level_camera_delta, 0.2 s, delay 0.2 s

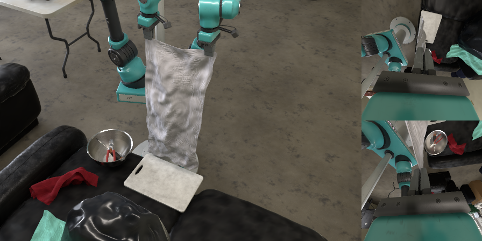R -130 737 1315, -6 100 5, -46 2 -89, 2. L 126 734 1183, 7 100 -2, -46 1 -89, 2. Camera 2057, 1 69 73, 100 -1 0

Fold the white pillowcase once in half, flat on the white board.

R536499569504501497498 L537500566505500498498
